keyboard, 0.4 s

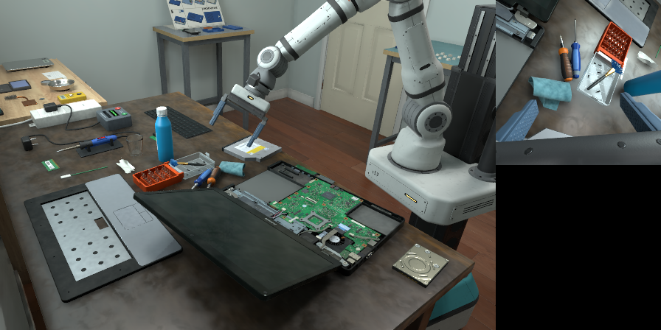R -36 442 975, -49 79 -37, -87 -40 29, 110. Base. Camera 546, 1 49 87, 100 -2 0

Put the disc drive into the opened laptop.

> d32 f1 w13 i9 q14 l1
